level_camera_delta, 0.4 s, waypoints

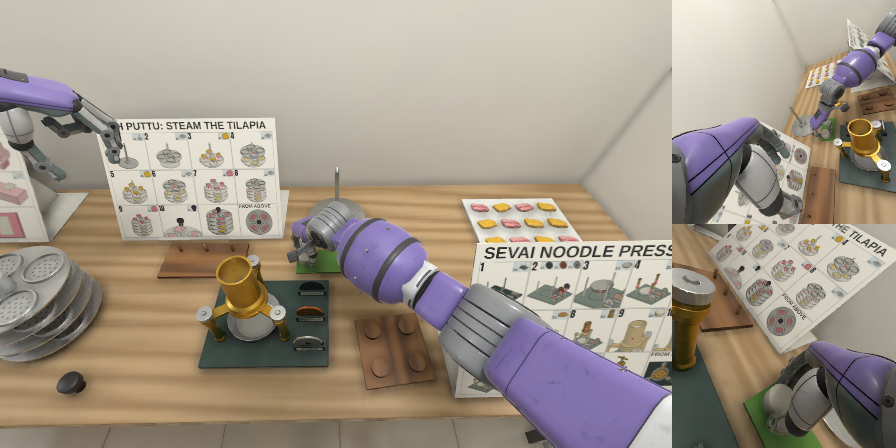R -71 593 435, 0 100 0, -50 0 87, 36, tips 15 20 125, 24 70 126, 7 71 125, -10 40 61. L -356 257 351, 0 100 0, -77 0 -64, 52, tips 15 -13 125, 24 -80 125, 6 -80 125, -10 -40 66. Base. Head 0 48. Camera 621, 0 74 67, 100 0 0

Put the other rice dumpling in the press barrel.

R498471499500500500486t500510499i499495499m500495499r500501496 L500500500500500500499t500500500i500501500m500501500r500500499 B500500500 E500500
